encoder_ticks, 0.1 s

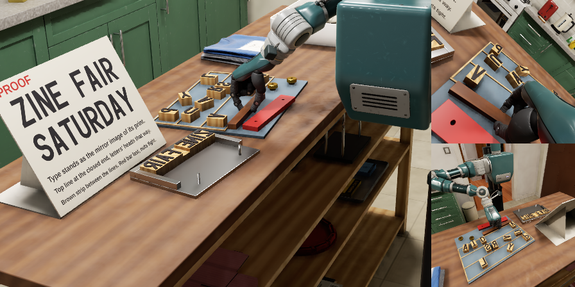R joints 95 73 -115 135 41 -58 70, 438 -198 25, 0 0 -100, 99 12 0, 5, tips 15 35 123, 15 67 125, 7 44 67, -10 40 59, -21 39 54. Torso joints 665. Base. Camera -291 1236 664, 45 -79 -41, -88 -48 -5
3134,2884,743,3579,2518,1387,2847,5,15,35,123,15,67,125,7,44,67,-10,40,59,-21,39,54,665,0,0,2048

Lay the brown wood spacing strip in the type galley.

3135,2885,744,3581,2520,1384,2847,0,17,50,118,18,47,119,7,44,65,-10,41,58,-21,40,52,665,0,0,2048
